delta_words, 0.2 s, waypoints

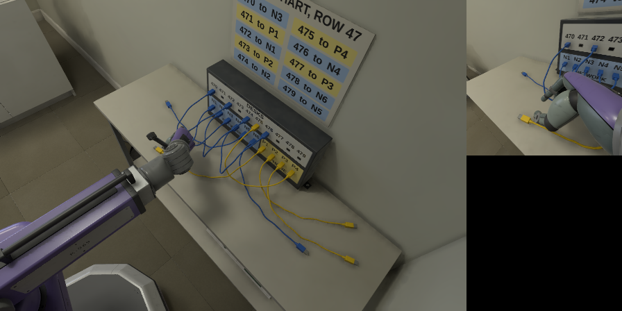R -177 779 584, -55 77 33, 51 0 86, 9, tips 15 27 122, 15 67 123, 6 36 87, -9 31 79, -18 32 70. Base. Camera 873, 4 82 56, 100 -5 0

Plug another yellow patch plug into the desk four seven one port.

R left 16 down 12 away 2 ccw 6 tipleft 1 close 1t500500500i500500500m500499500r500500499l500501500 B500500500
